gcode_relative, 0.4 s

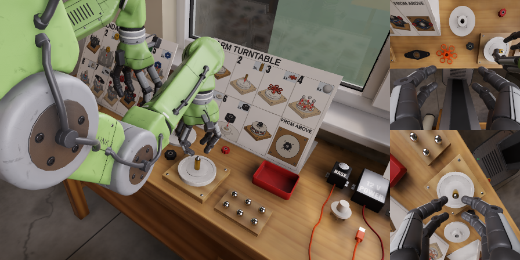R 445 -92 882, 0 0 -100, -85 53 0, 25, tips 18 -20 147, 18 20 146, -18 20 147, -18 -21 147. L 385 72 993, -1 0 -100, 6 -100 0, 78, tips 18 51 147, 18 -43 147, -18 -43 147, -18 43 147. Base. Camera -8 -455 1389, 61 50 -62, 66 -75 4

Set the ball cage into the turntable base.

T1 G91 G1 X5.9 Y-31.5 Z10.3 A0.2 B-0.2 C-14.7 S24.4
T2 G91 G1 X1.4 Y8.9 Z-21.3 A0.2 B-0.2 C3.2 S48.2
T2 M100 (thumb) 0.0 -11.4 0.0
T2 M100 (index) 0.0 14.1 0.0
T2 M100 (middle) 0.0 14.1 0.0
T2 M100 (ring) 0.0 -14.1 0.0
